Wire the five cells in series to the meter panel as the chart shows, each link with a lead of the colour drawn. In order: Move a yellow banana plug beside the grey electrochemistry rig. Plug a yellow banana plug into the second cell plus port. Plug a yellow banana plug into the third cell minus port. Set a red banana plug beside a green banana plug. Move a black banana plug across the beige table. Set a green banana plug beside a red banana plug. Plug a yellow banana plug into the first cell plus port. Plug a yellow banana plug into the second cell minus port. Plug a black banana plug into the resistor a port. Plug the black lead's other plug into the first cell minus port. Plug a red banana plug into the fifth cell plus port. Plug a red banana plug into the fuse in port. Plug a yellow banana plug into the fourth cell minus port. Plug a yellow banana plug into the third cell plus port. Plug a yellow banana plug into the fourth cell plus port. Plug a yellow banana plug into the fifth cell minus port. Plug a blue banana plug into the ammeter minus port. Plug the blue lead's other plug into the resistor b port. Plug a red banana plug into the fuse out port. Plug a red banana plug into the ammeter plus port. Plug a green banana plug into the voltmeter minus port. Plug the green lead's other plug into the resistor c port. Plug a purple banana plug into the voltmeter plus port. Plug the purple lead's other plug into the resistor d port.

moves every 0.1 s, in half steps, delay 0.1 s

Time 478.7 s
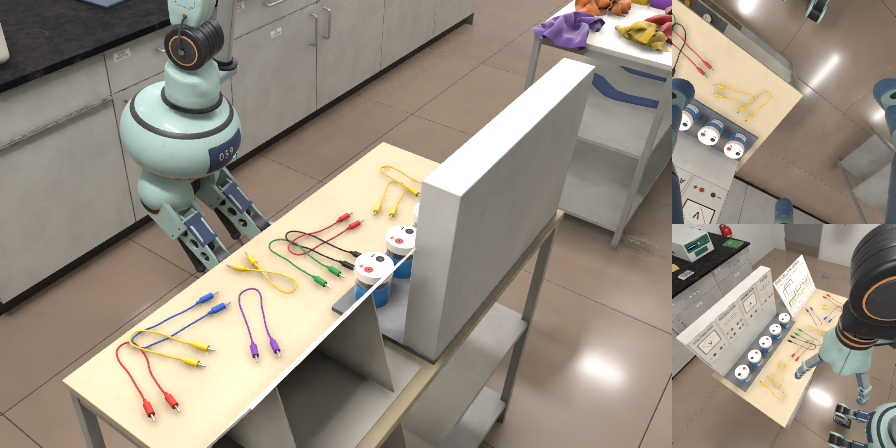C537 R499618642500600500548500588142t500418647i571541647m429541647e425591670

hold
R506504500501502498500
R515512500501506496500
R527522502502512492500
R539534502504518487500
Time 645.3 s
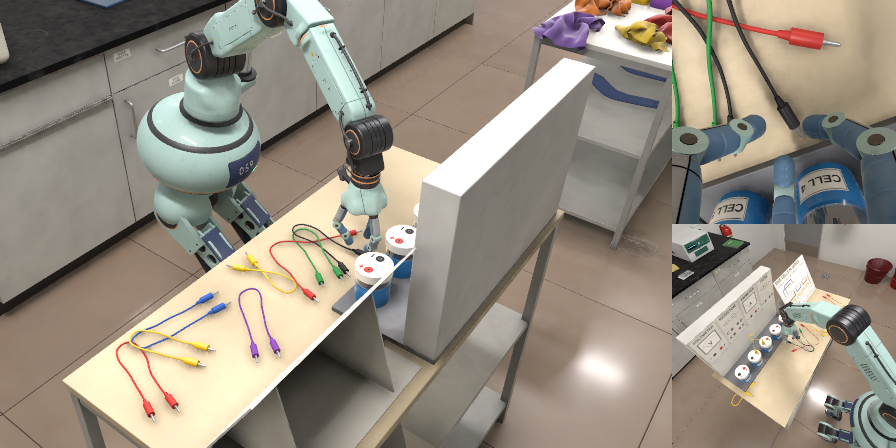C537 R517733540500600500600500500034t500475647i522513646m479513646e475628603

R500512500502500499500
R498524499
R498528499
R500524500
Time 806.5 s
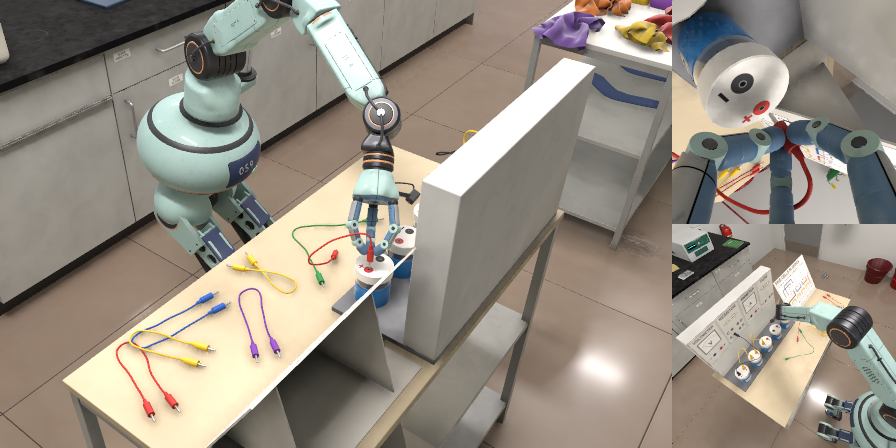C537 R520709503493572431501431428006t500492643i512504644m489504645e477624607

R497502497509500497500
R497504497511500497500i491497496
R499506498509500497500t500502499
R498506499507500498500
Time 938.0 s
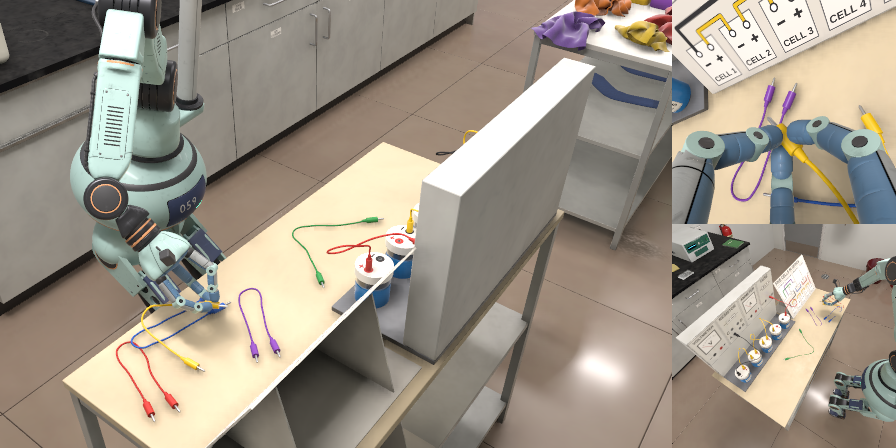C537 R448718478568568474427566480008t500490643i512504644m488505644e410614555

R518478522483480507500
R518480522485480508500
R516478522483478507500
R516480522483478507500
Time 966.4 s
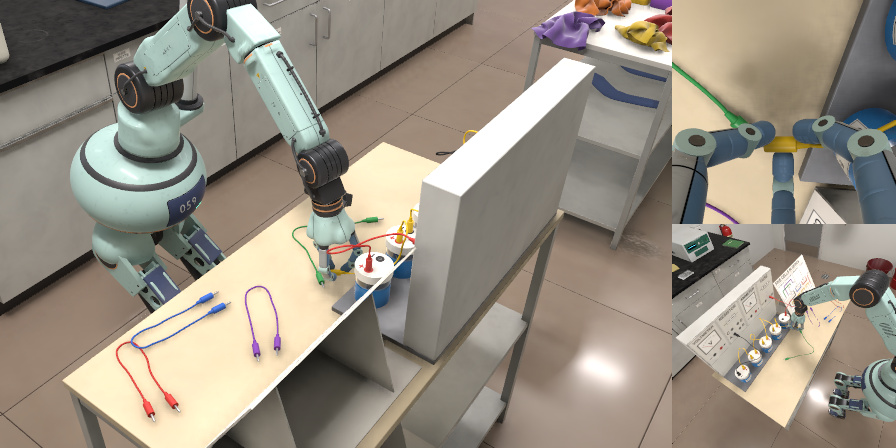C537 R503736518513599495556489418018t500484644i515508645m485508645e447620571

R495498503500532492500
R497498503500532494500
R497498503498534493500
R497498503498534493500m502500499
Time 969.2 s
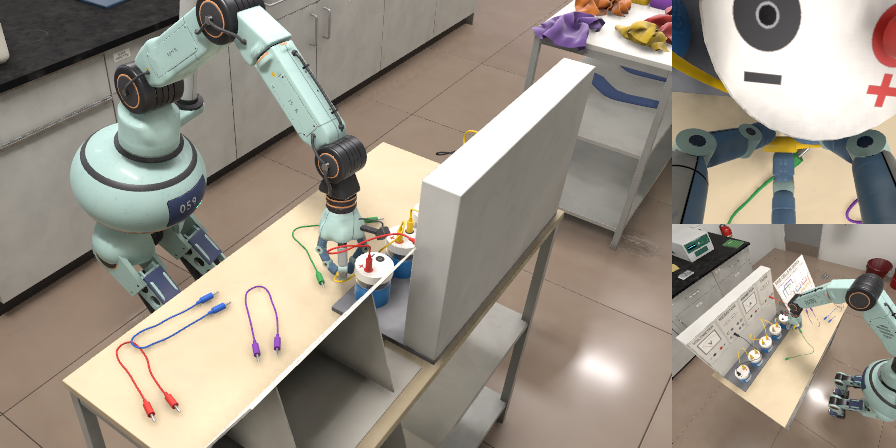C537 R507735517504599488414497449017t500484644i514508645m485508645e451623572

hold
Rt500500502i502502501m498502501
Ri503502502
Rm497502501
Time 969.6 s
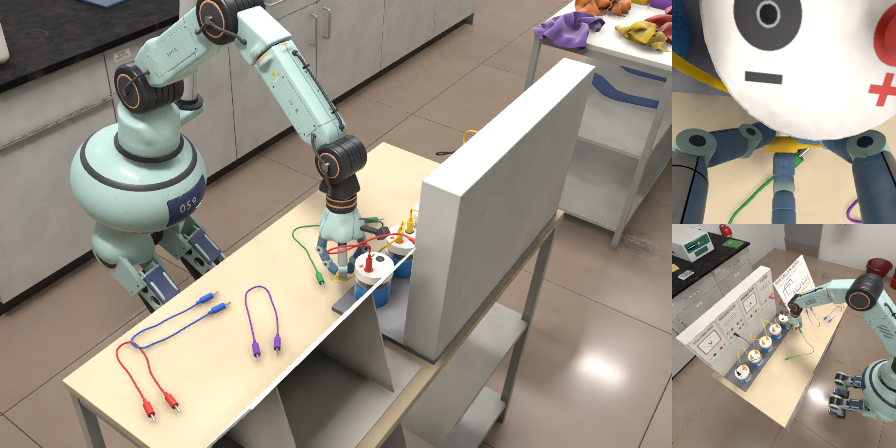C537 R507735517504599488414497449018t500484645i515508645m484509645e451623572

Rt500503501
Rt500504501
hold
Rt500505500m499500501
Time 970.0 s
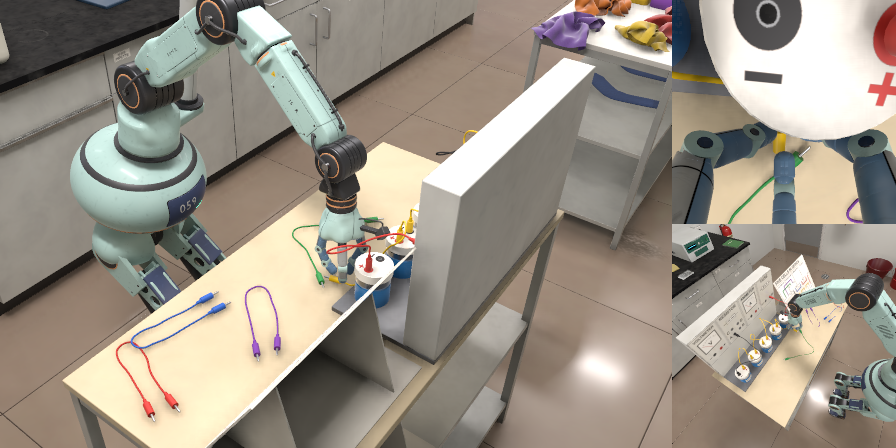C537 R507735517504599488414497449020t500486647i517510647m482511646e451623572

Rt500506500
hold
Rt500505500
Rt500502499i496498499m504498499
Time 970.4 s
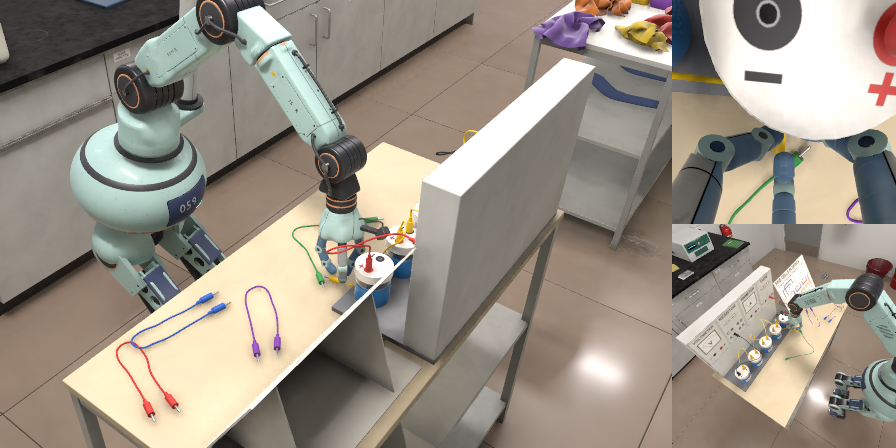C537 R507735517504599488414497449017t500492647i517510647m481511647e451623572

Rt500505497i491495497m509495497
Rt500502500i496498500m505497500
Ri497498501m504498501
Ri498499501m502499501
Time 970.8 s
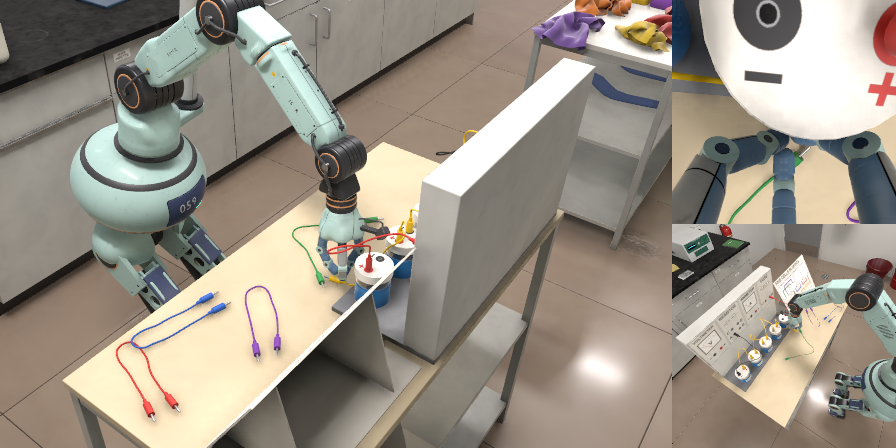C537 R507735517504599488414497449005t500496646i512507646m487507646e451623572

Ri496498500m504498500
R498498499501502498500t500484500i507504500m494504500
R495498503501506496500t500486500m492504500
R492498506500512494500t500485500i508505500
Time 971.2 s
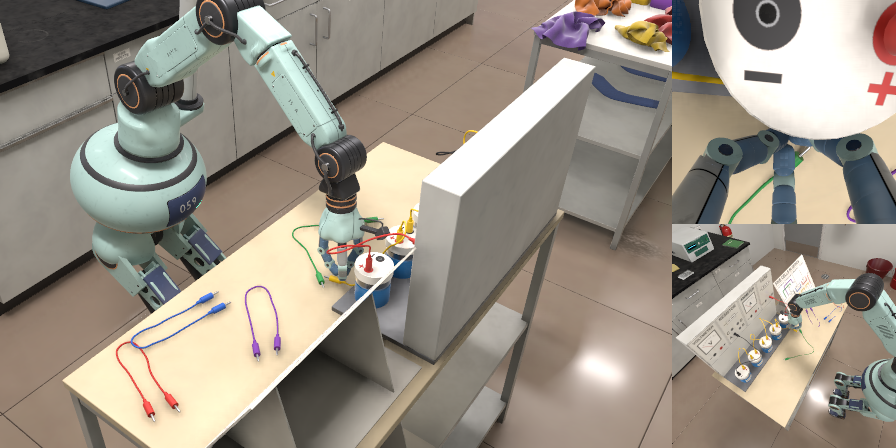C537 R507735517504599488414498450011t500489647i513507646m487508647e451623572

R491498510500518492500m496502500
R488500511501522490500
R489502509500526487500
R491502508500526485500
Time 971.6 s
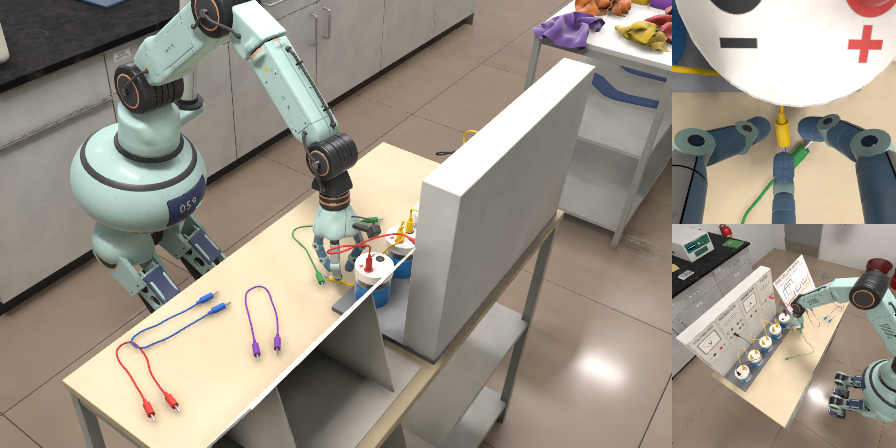C537 R505735519509599487407504463027t500479647i519511647m481511647e448619574

R494502506500526485500
R497500503502528488500
R499502502507528492500
R500504500509526492500
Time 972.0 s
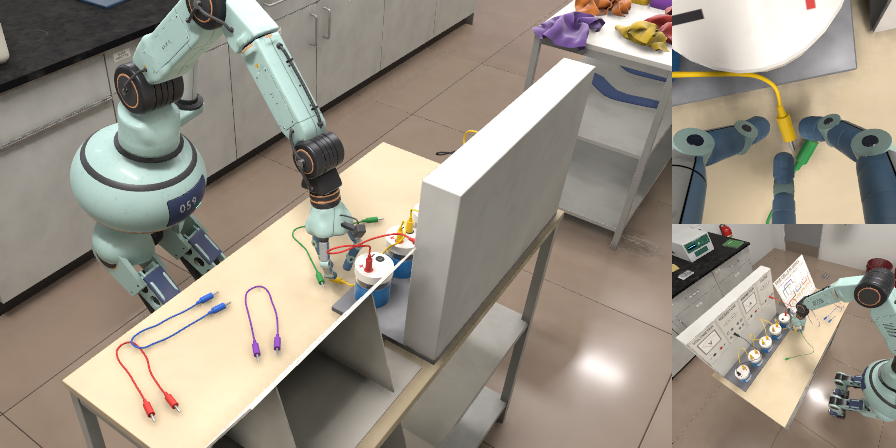C537 R504735520516598485402513482027t500478647i519511647m481511647e446617574

R501504498510528495500
R502506499510528495500
R503508497510526495500
R503506497507520496500
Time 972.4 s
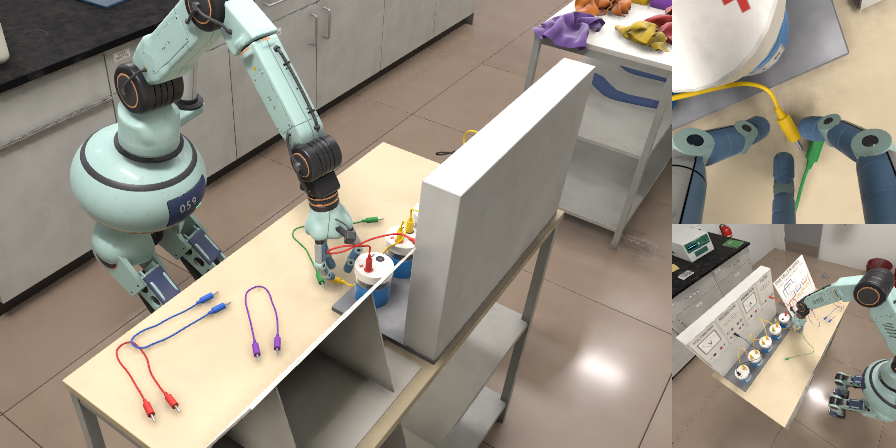C537 R504737520518598489402518504027t500478647i519511647m481511647e447618573

R503504497505514497500
R503502497502508499500
hold
hold
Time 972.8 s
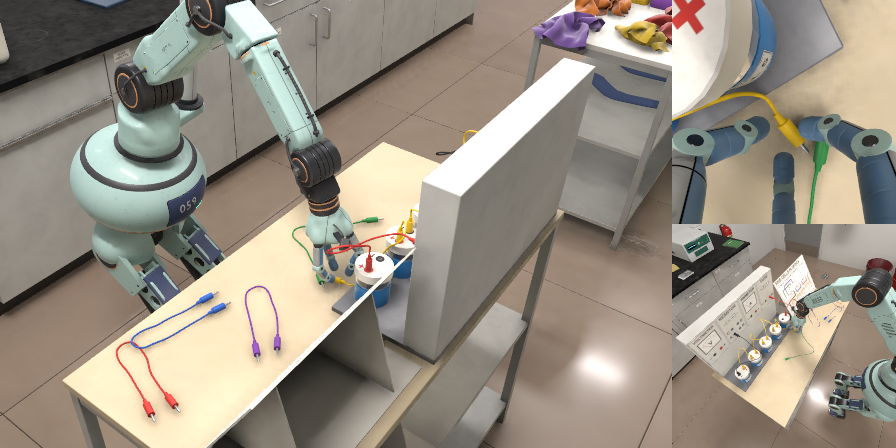C537 R505737519519598490403520514027t500478647i519511647m481511647e447619572

hold
R500502500501500502500
R502506501503500505500
R502510501506498508500
R502512499509498511500
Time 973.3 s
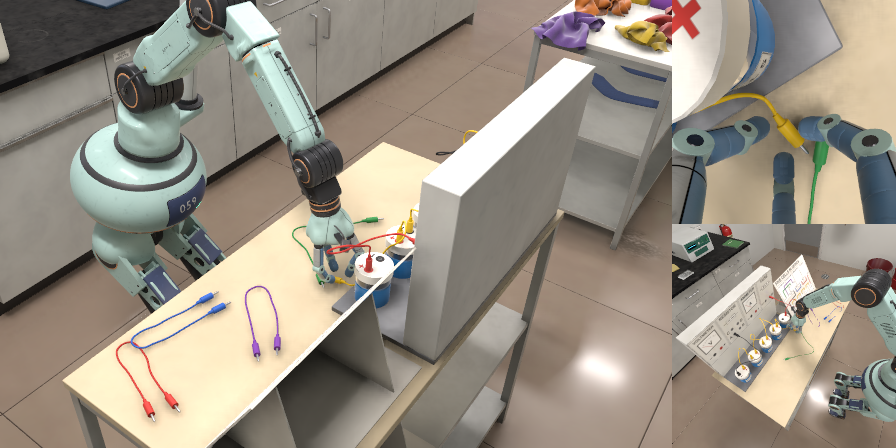C537 R505738519516598492402517514027t500478647i519511647m481511647e448621571

R502512499510498514500
R504514501509498513500
R504514501506498508500
R502512501505500506500
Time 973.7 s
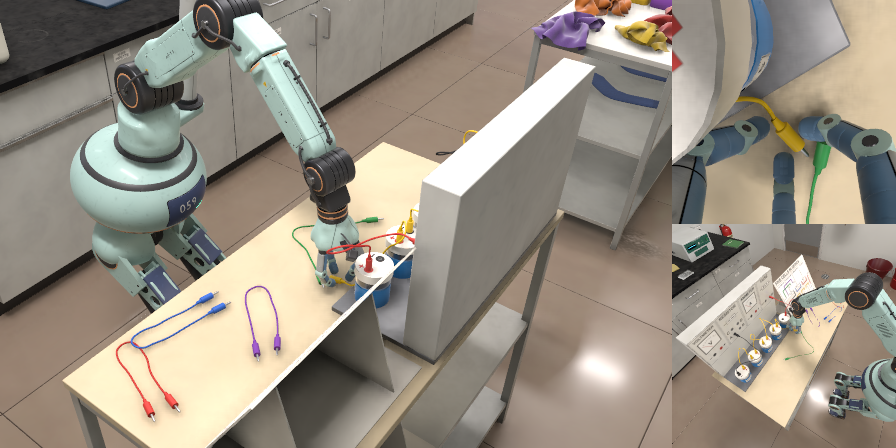C537 R505741519507600499401507513027t500478647i519511647m481511647e451626568

R500508500
R500506500
hold
hold
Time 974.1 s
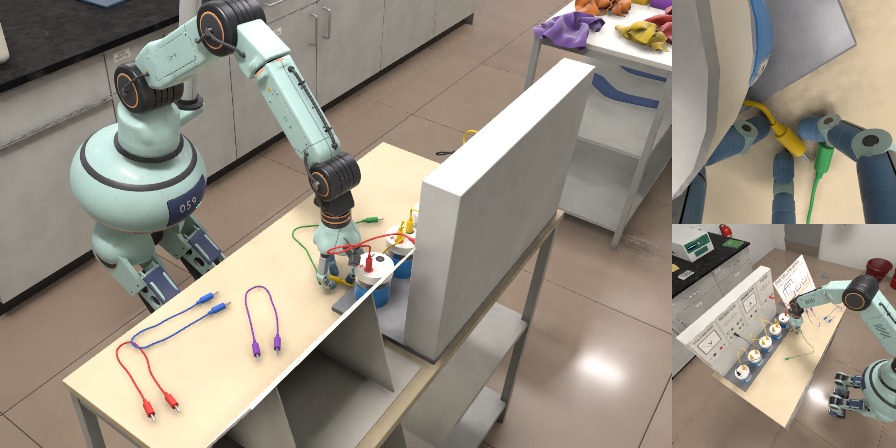C537 R505742519505600500401505513027t500478647i519511646m481510646e452627568

Rt500503499i498499500m502499499
Rt500507497i494496497m507496497
Rt500510496i489494495m512494495
Rt500510496i488493494m512493494
Ri491495496m509495496
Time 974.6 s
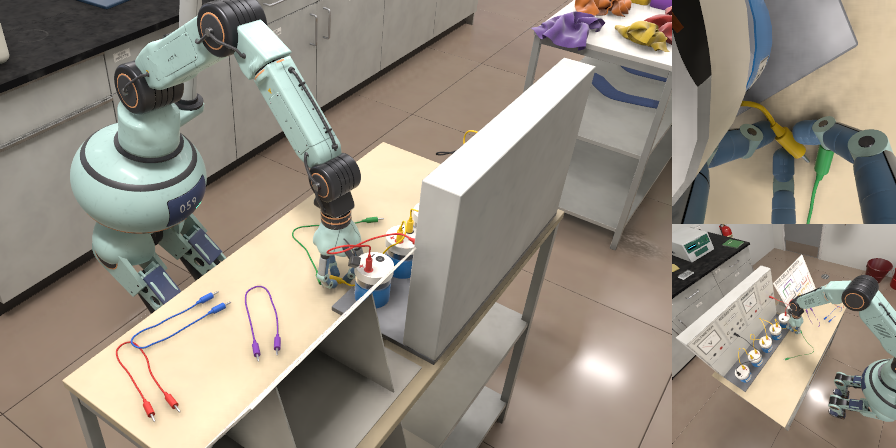C537 R505743519505600500401505513014t500485644i514508644m488506643e452628568

Rt500505498m506498498
Rt500505498i491494496
Ri490493495m506500498
hold
Rt500506497
Ri491493495m506501498
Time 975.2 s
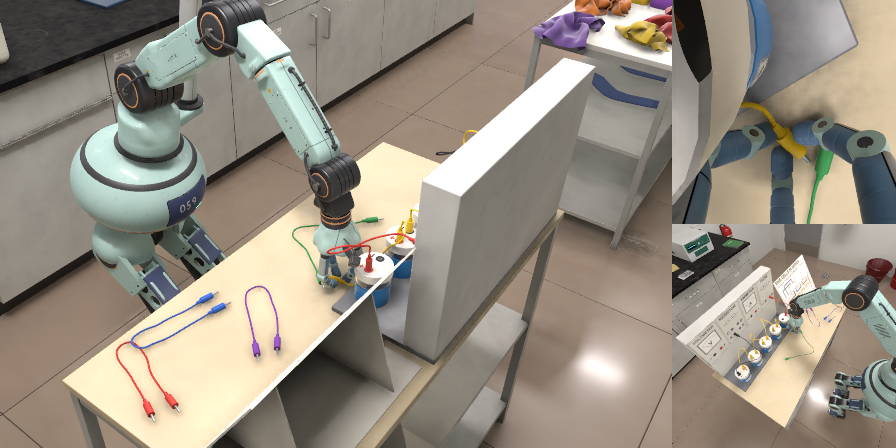C537 R505743519505600500401505513012t500486644i514508644m489505643e452628568

hold
Ri491492495
hold
hold
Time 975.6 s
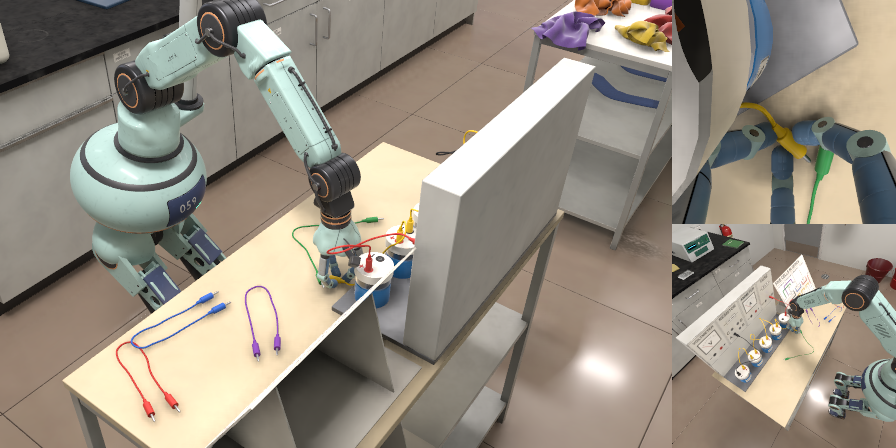C537 R505743519505600500401505513012t500486644i514508644m489505643e452628568

R499498502499500498500
R499494502497502495500
R497486503494504492500
R494480506491506489500
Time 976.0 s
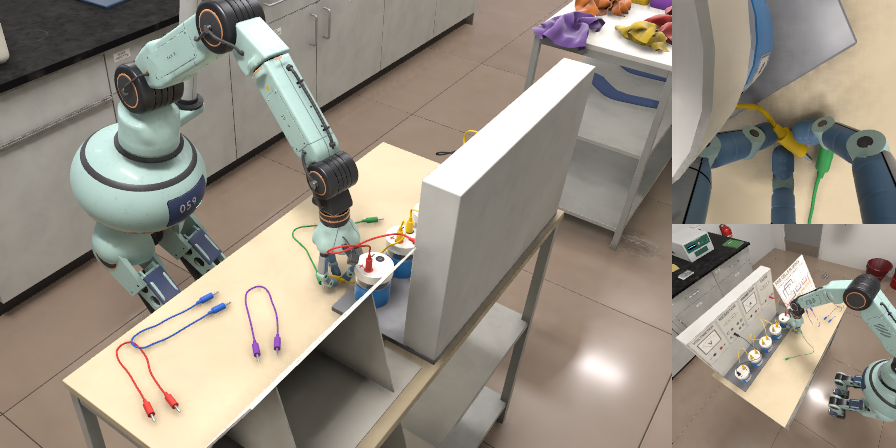C537 R505741520509600498401509515012t500486644i514508645m489505643e451625569

R494476506488508486500i490491494m506501498
R494476506486508483500
R496476505486508483500
R498476506488508484500
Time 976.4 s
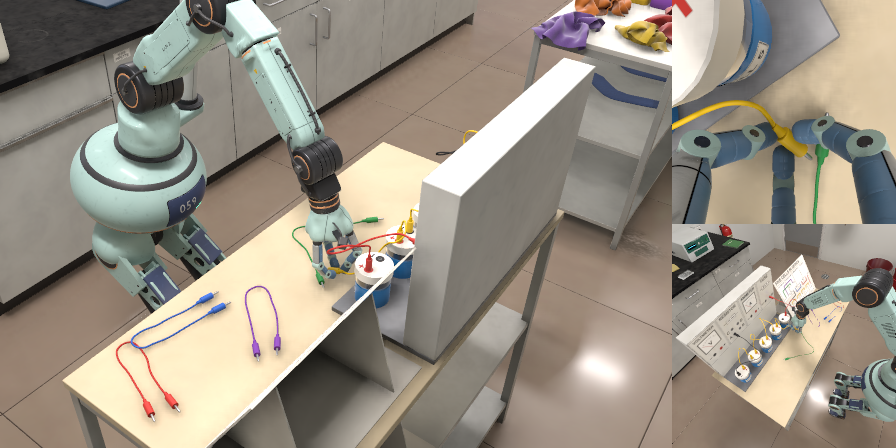C537 R504736521520597487404522519012t500486644i515507645m490506643e446617574

R501476504486508485500
R501478504486506485500
R501476504486506483500t501505498i489491493m505502499
R501476502486508483500
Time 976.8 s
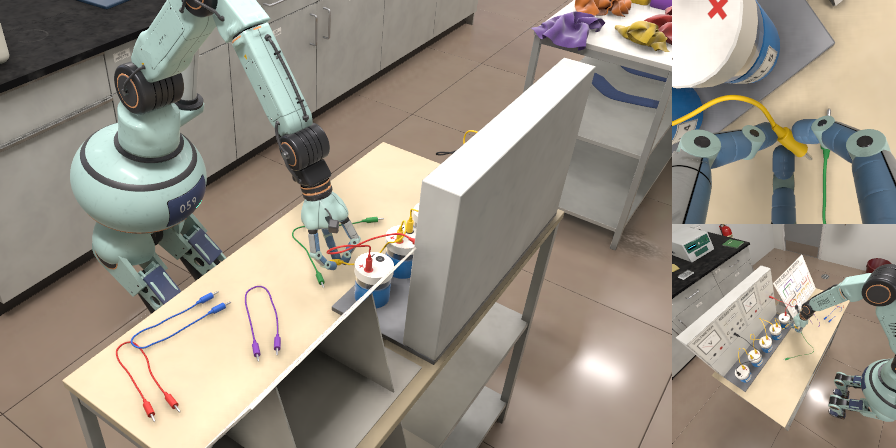C537 R505730521530592476409535521012t500486644i515507645m490506643e441611579

R503476503486508485500
R505474506486506485500
R504474507486506485500
R505478506486506485500i488491492
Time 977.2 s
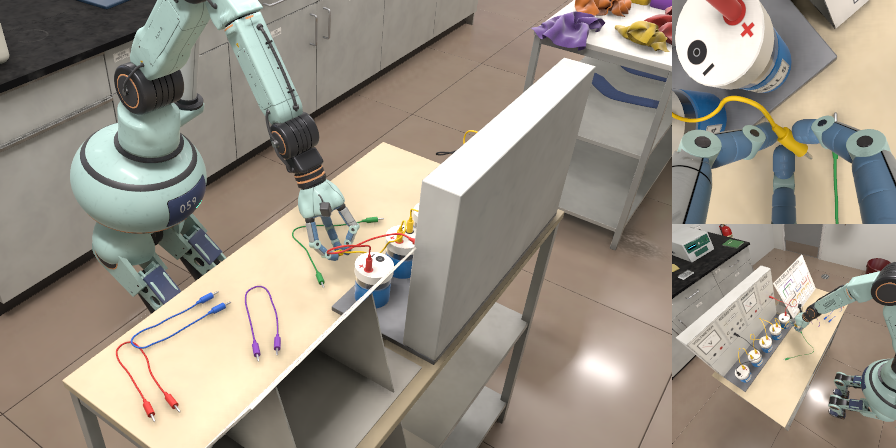C537 R506725522539585465415548521012t500486644i515507645m490506644e438607584

R506478502486506485500
R506478500486506485500
R506478502484508485500t500507497i489494495m508496496
R506478502484506485500
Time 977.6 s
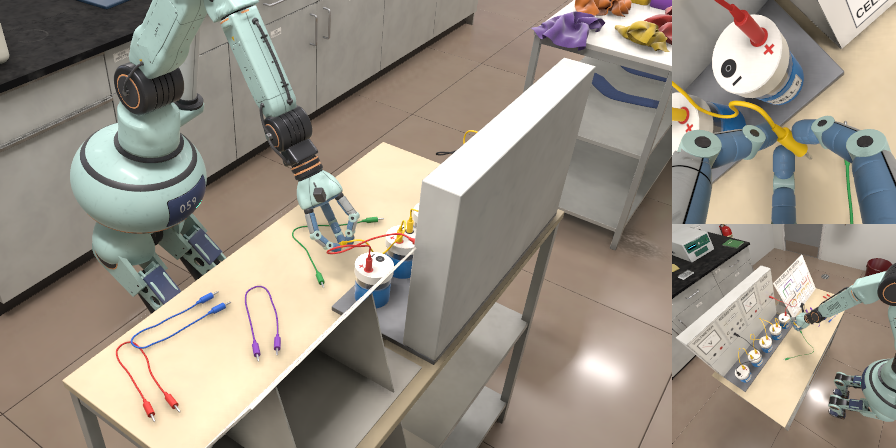C537 R507720522546576454422559519012t500486644i514508644m490506644e437605587

R506478500484506485500
R507478498486506485500
R511476497486506485500
R513476498484506485500
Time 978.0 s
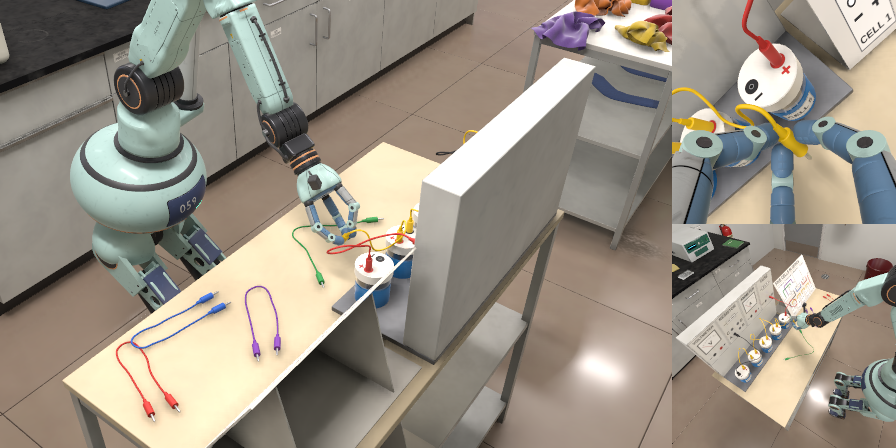C537 R509714521552564444430570515010t500487644i514509645m491504643e436604589

R514478496484506485500
R516480496484506485500
R516484495484506485500
R516486495484506485500
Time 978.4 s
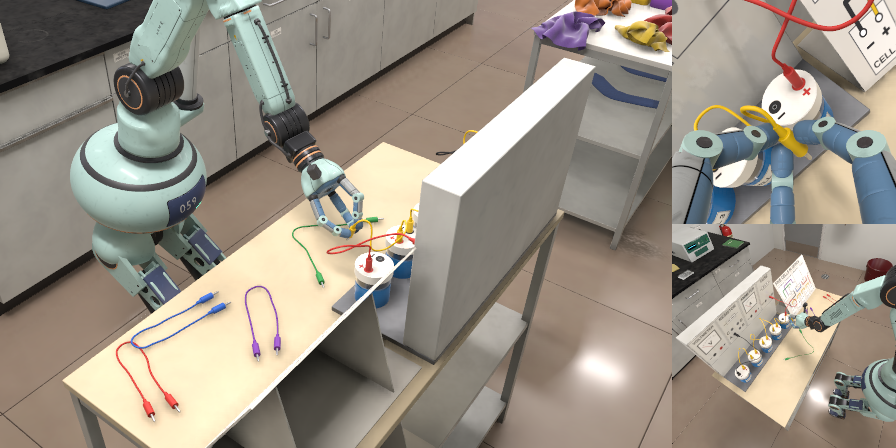C537 R512709520555551434439579509010t500487644i514509645m491504643e438605589

R519488493484504485500
R519488491483506486500
R518494489483506486500
R517496491483506486500
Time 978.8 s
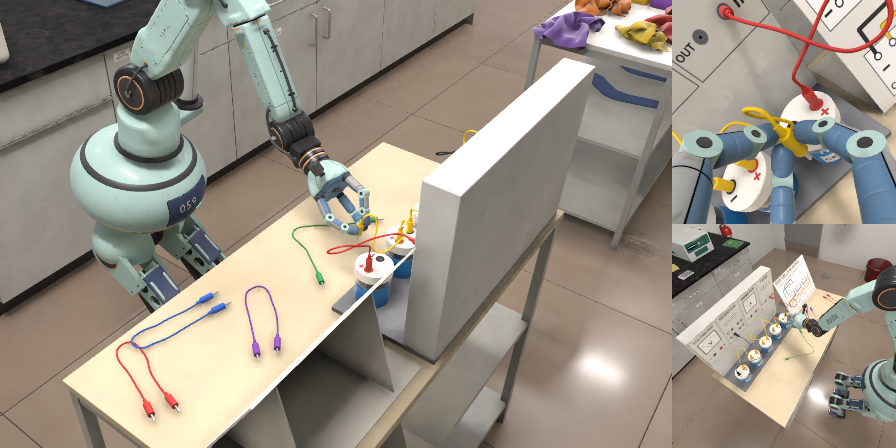C537 R516707518557537427447585502010t500488644i514509645m491504643e444609588

R518500489483506486500
R519500487483508486500
R522498482483506486500
R527500479485506487500
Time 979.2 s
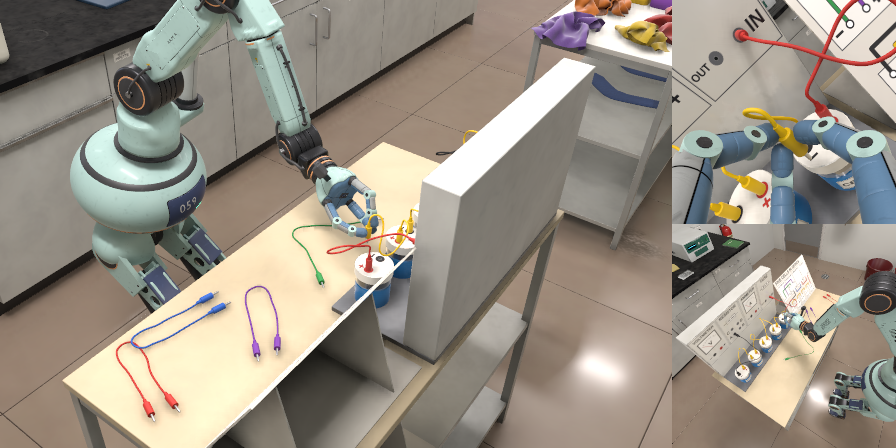C537 R521706515556522420456589493010t500488644i514509645m491504643e451615585

R528512477490504491500
R525520480
R517520486
R506516494
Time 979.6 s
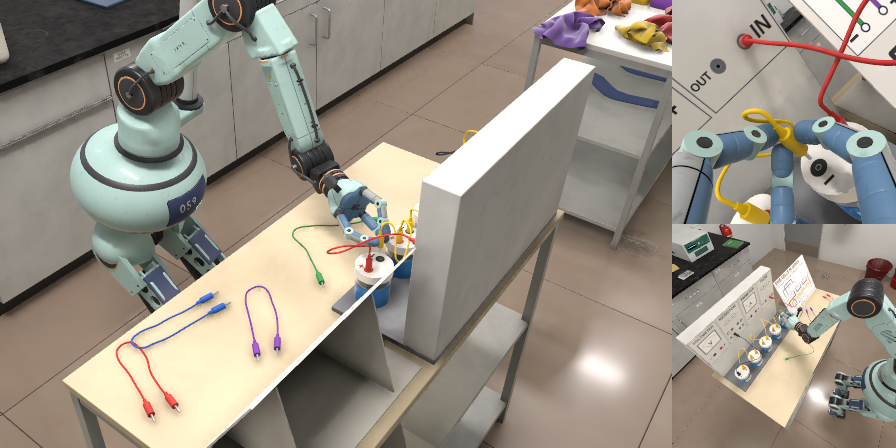C537 R526709510556516418459591490010t500488644i514509645m491504643e456622582

hold
hold
hold
R500500500501500502500
R502500501503500503500
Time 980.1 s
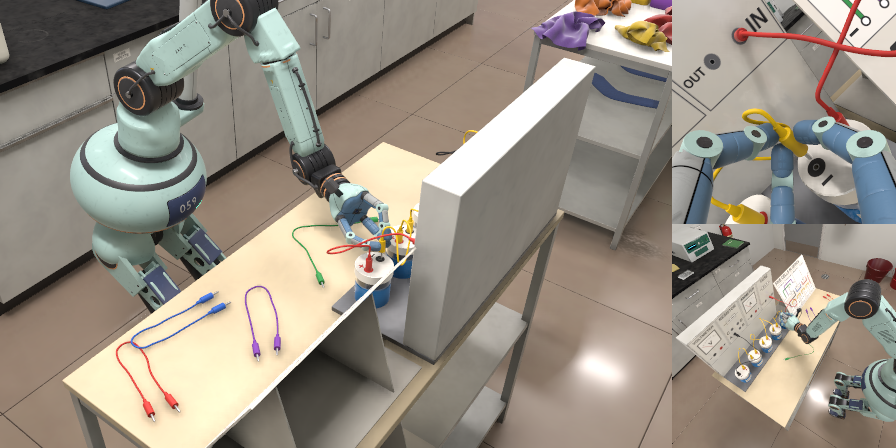C537 R526710510556516418459591490010t500488644i514509645m491504643e457622582

R501502502507500504500
R499504504509500505500
R499504502507500504500
R500504500505500504500
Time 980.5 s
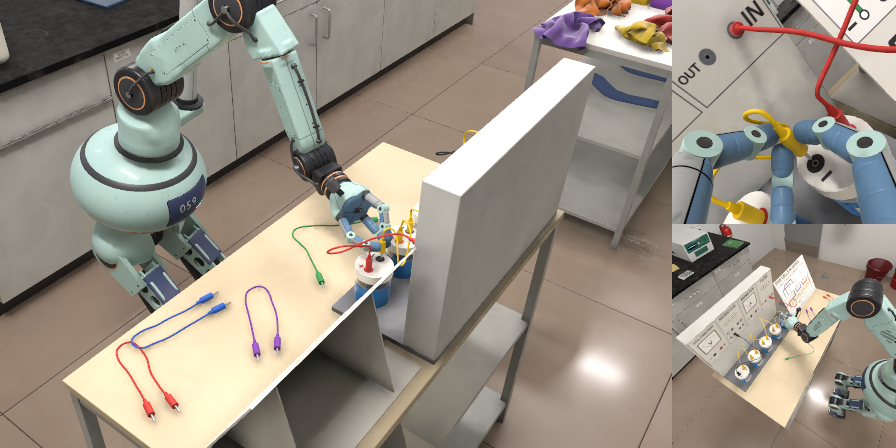C537 R526711511555522419456590495010t500488644i514509645m491504643e455620582

R500502500
hold
hold
hold
R496500499
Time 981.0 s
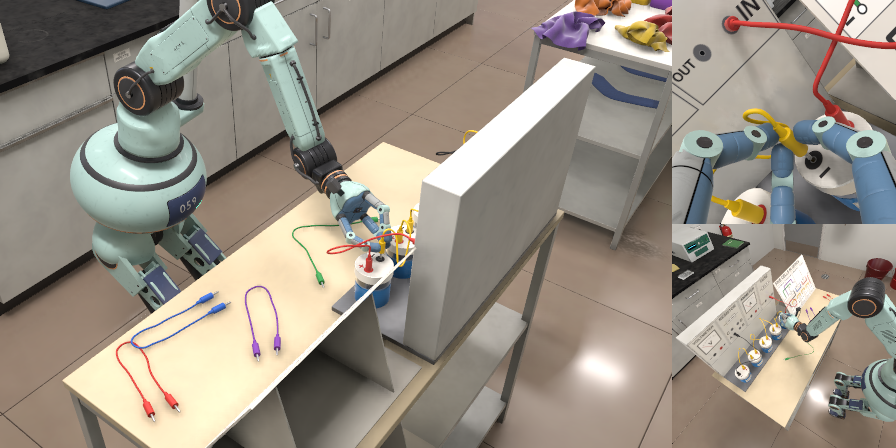C537 R526711511555524420455589496010t500488644i514509645m491504643e455620582

R496502499
R498504499
R500504500
R500504500
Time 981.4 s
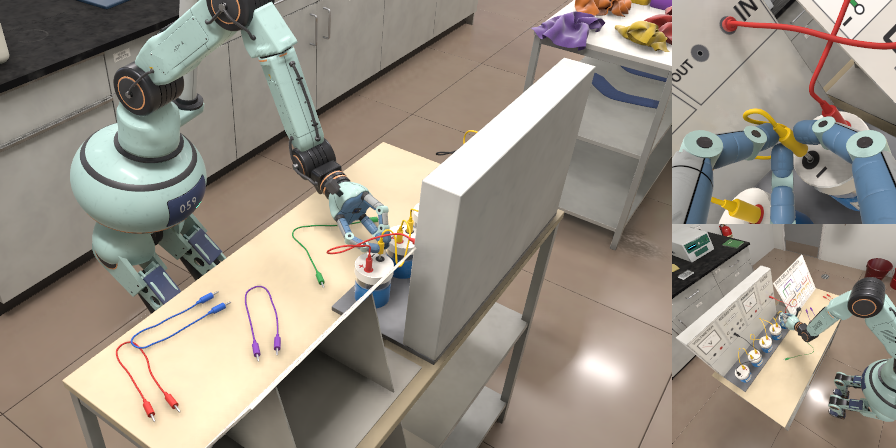C537 R525712510555524420455589496010t500488644i514509645m491504643e455620582

R500506500
R500506500
R500506500
R500504500
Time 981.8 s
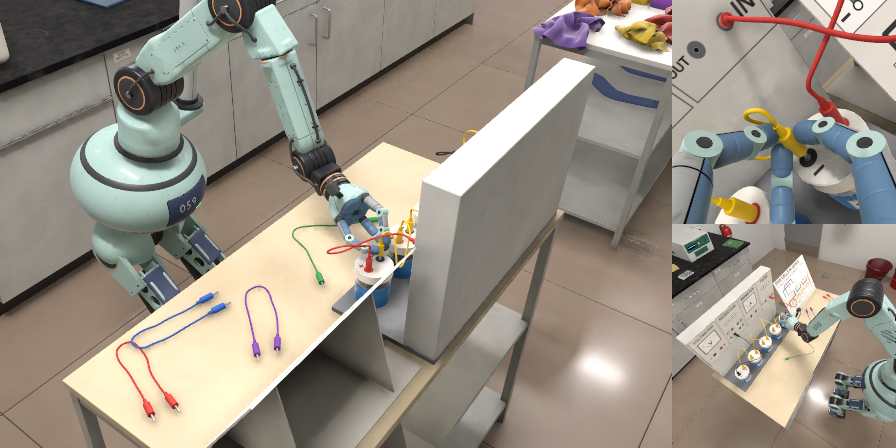C537 R526713510555524420455589496010t500487644i514509645m491503643e456621582

R500506500
R498508501
R500500500
hold
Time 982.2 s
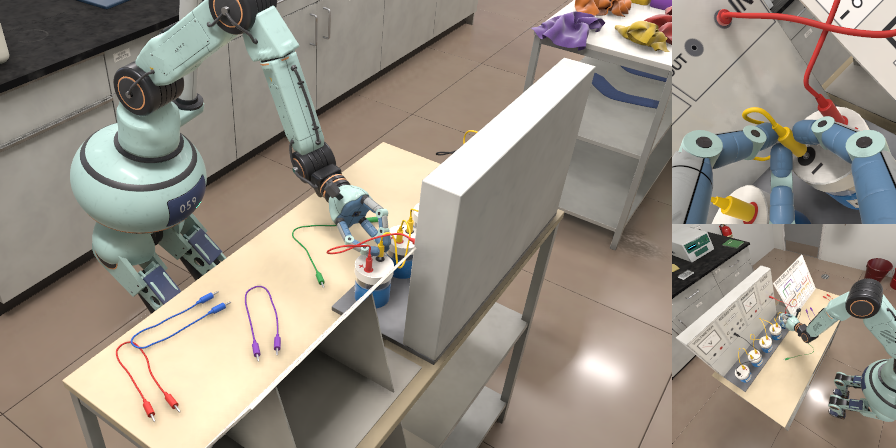C537 R525714511555524420455589496010t500487644i514508645m491503643e456622582

hold
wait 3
Rt500507497i487491493m509499496
R498500499t500513493i480487487m515495490
R498504499i480486486m516494490
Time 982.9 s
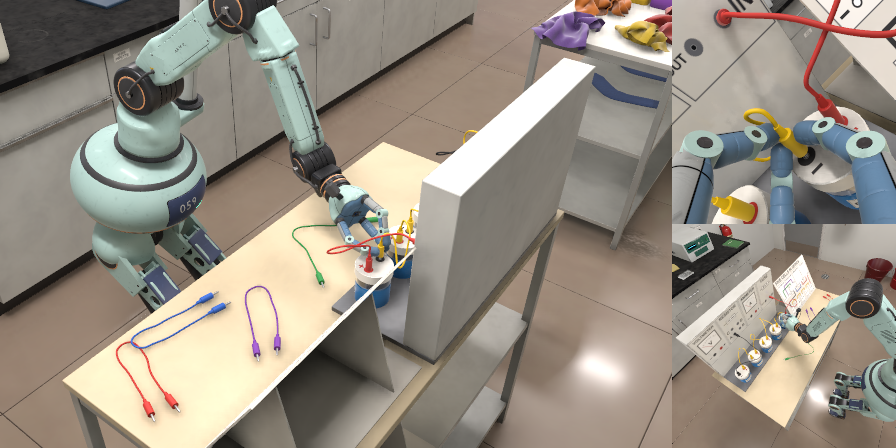C537 R526713510555524420455589496009t500488644i514509645m491503643e456621582

R500506500i480486486
R501508502t500513493m515497492
R499510502m514498492
R498510501i479486486
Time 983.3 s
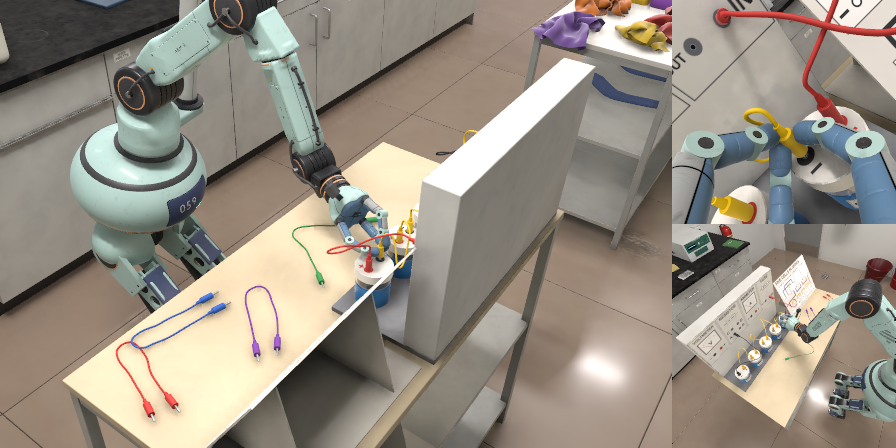C537 R526714511555524420456589496007t500488644i514509645m493501642e457622581

R498510501
R498512499
R500514500
R500514500t500514492m514499493
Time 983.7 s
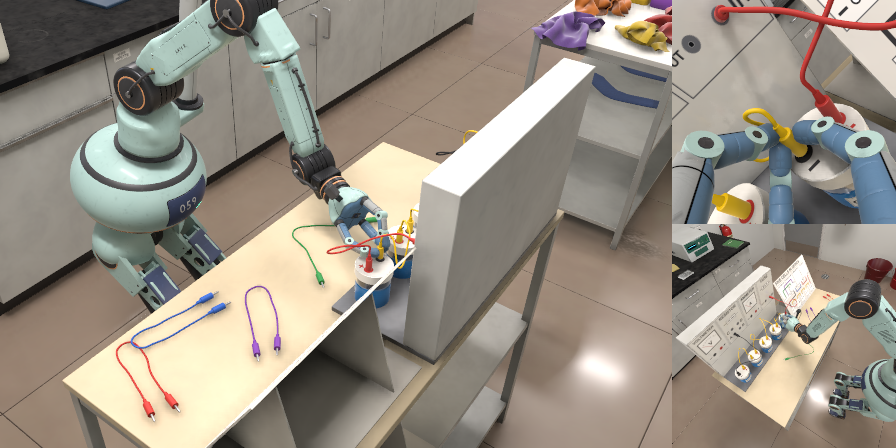C537 R525715511555523420456590496008t500488644i514508645m493501641e457623581

R500514500
R500514500m513501494
R500514500
R500514500
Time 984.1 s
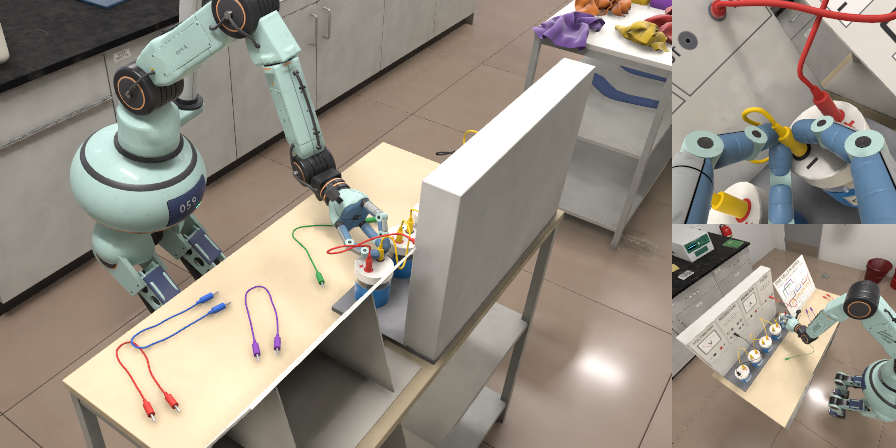C537 R526716511555523420456590496008t500488644i514507645m493501641e458624581

R500514500
R498514499
R498514499
Rt500516491m512502495
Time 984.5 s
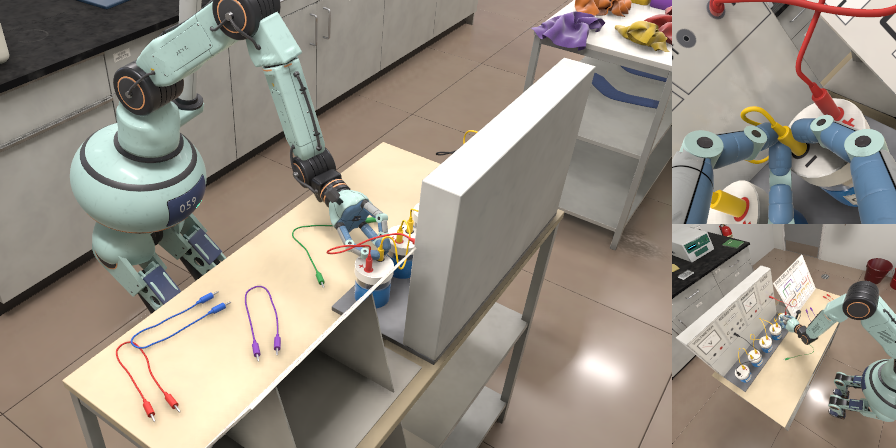C537 R526716511555523420456590495008t500487645i515506645m493500641e458624581

hold
hold
R498512499
R498510499
hold
R498508499
Ri478487485m512503495
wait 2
R500506500
hold
R498504499
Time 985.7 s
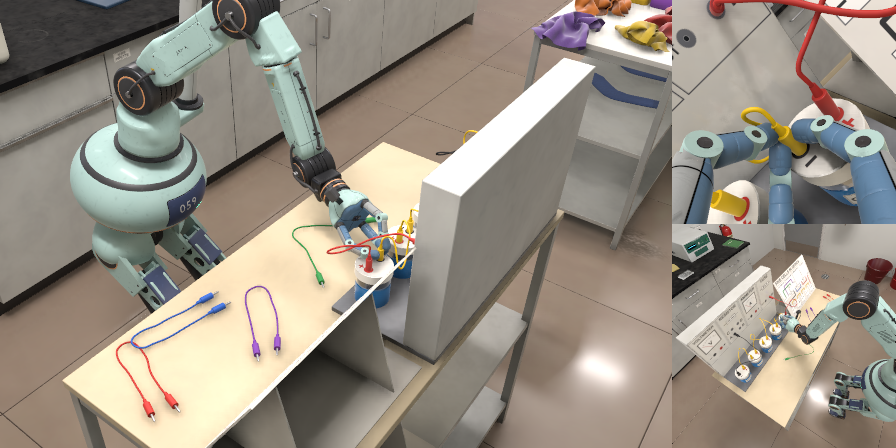C537 R526716511555523420456590496008t500488644i515507645m493501642e458624581

R499502498
hold
hold
hold
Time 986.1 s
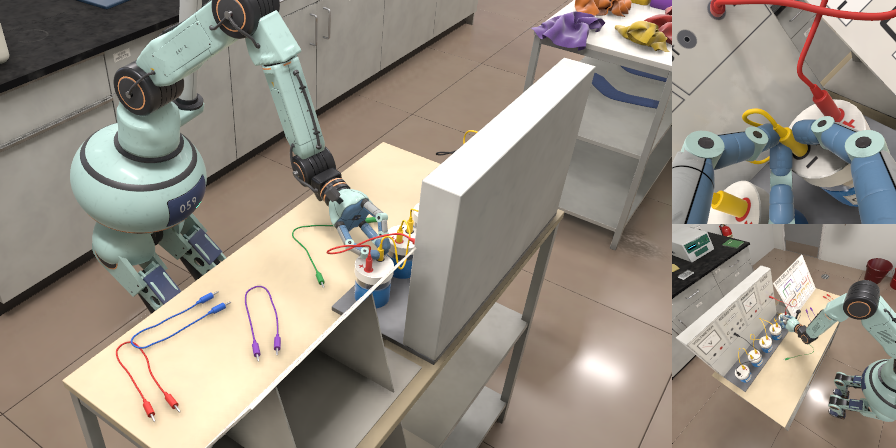C537 R526716511555523420456589496007t500488644i514508645m493501642e458623581

R498502499t501514491i478485484m512503495
R498500499
R500498500
hold
R498498499i479484485
R498496499
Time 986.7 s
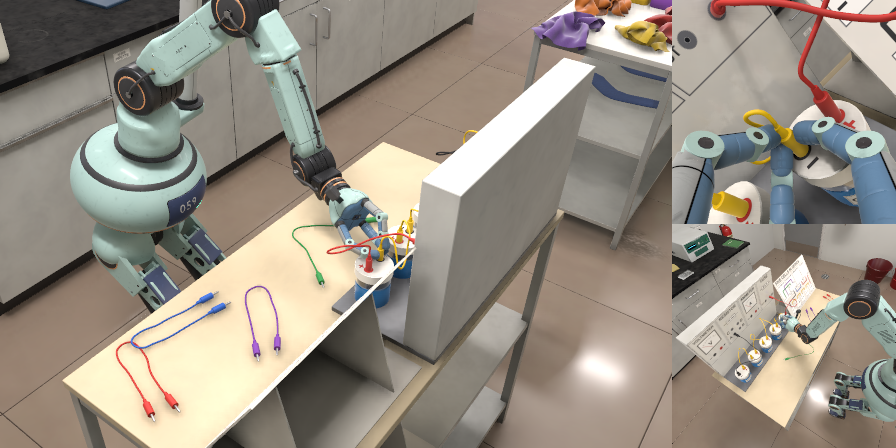C537 R526715511555524420455589496007t500489643i514509645m492502642e457623581

hold
Rt501512493i478483483m513502494
hold
hold
R500500500t501512493i479483484
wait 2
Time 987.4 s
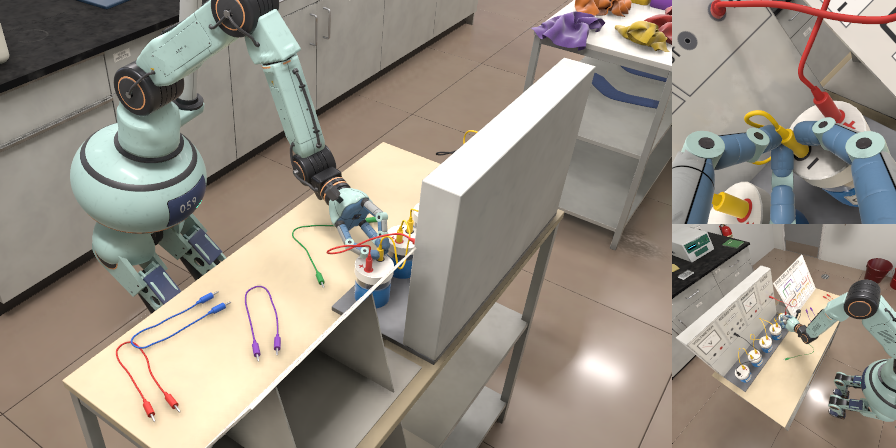C537 R526715511555524420455589496007t500490643i514509645m492503642e457623581

hold
R498498499t500506497i489491493m506500498
Rt500501500i499500500m501500500
Rt500498500i502501500m498501500
Rt500496500i503501500m497502500
Rt500495500i504501500m496503500
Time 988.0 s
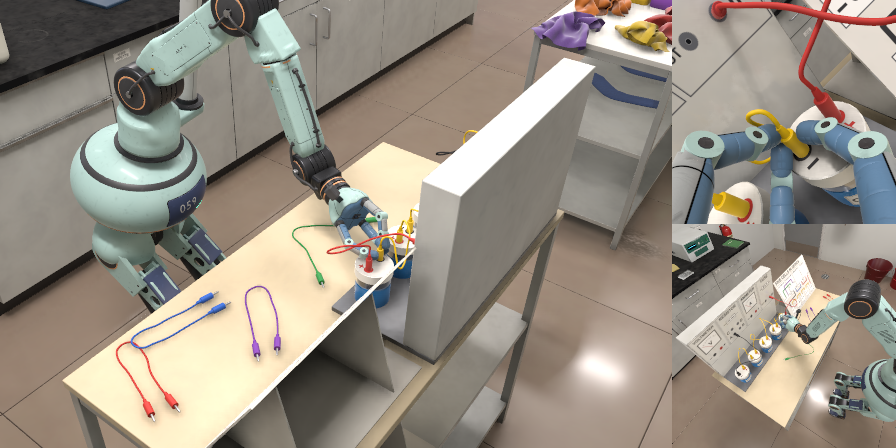C537 R525715511555524420455589496012t500488644i516511646m490503643e457623581

R501500498i503501500
Rt500498500i501500500
R496500505
R491496514499500502500
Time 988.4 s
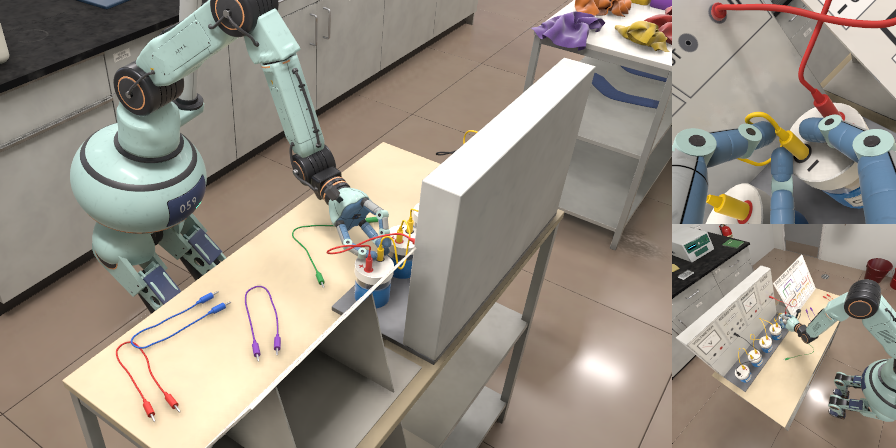C537 R525715511555524420455589496018t500484644i518512646m487506643e457622581

R482488530501498504500
R471478548505494506500t500498501m497502501
R465474554507492511500t500495502i501500501m495504503
R466476548506490521500t500494502i502500501m494505503
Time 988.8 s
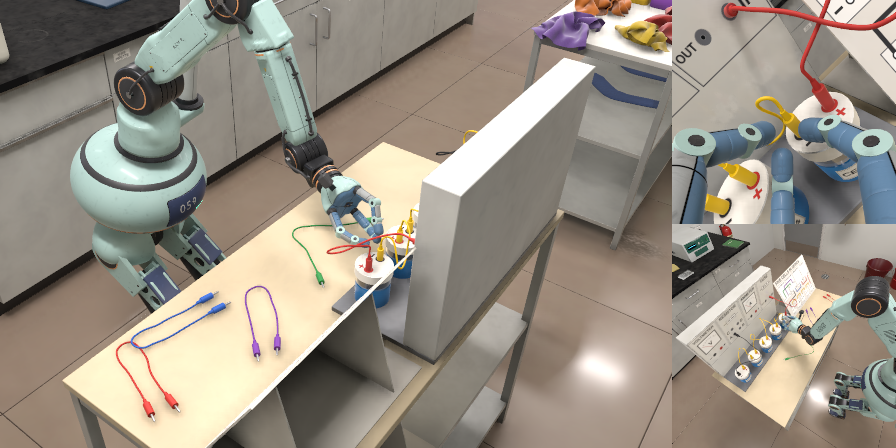C537 R520711520556529422451587497021t500482644i518511646m485507644e451615586

R478484531506492521500t500495502
R491494514
Rm498501501
Rt500499500
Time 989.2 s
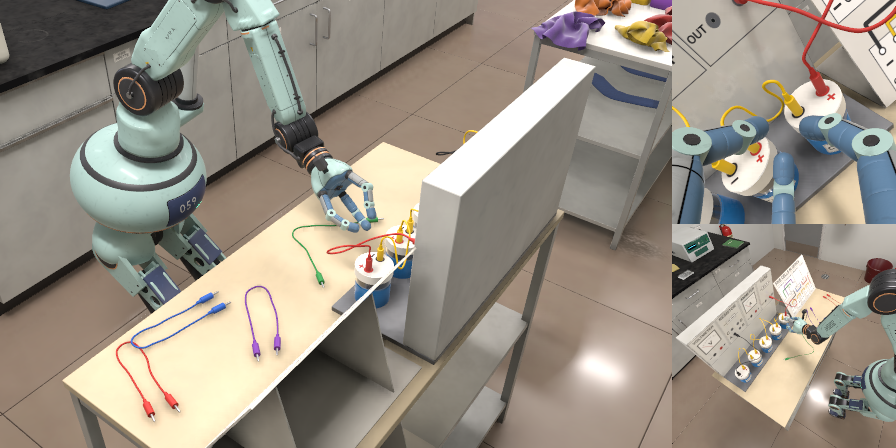C537 R517709524556536425444583497029t500477646i520511647m481511646e446610590

Rt500499500m499501501
R491498501502496507500t500502499i497498499m502499499
R478496510506492521500t500507498i491495497m508496497
R464494514508490528500t500502500i496498499m504498499
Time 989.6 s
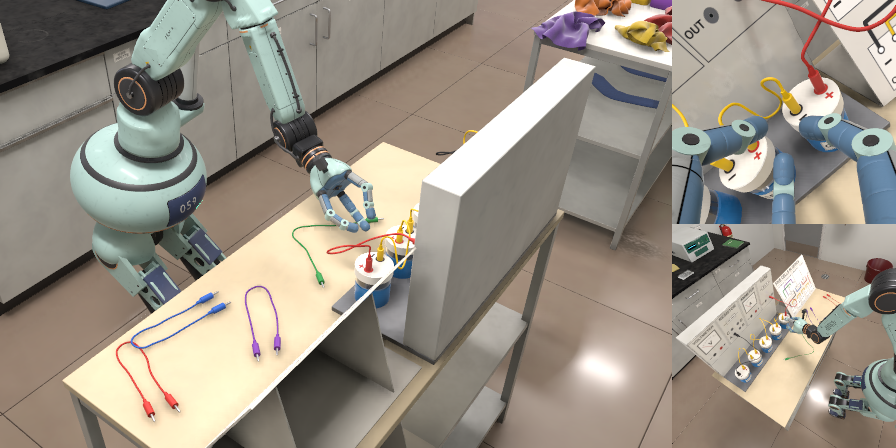C537 R515709525555541428438579497025t500479646i517510646m482510646e443607591

R454496513510488530500t500506498i491495496m509495496
R450498506511488531500t500500501i499500500m501500500
R446498500511488531500t500498501i504502502m497502502
R440500496513486531500
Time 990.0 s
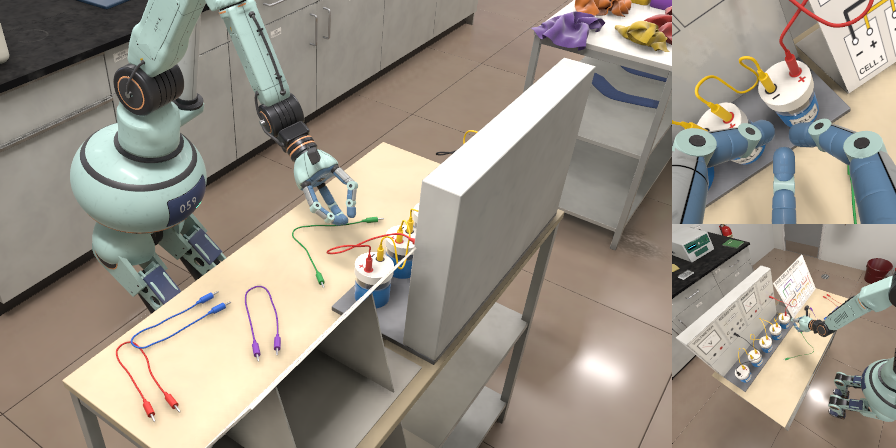C537 R504709527550558436422563496016t500482646i513508645m487508644e432600594

R441500494514486529500t500498501
R444500491515486527500
R450500487515486526500
R460500486514486521500
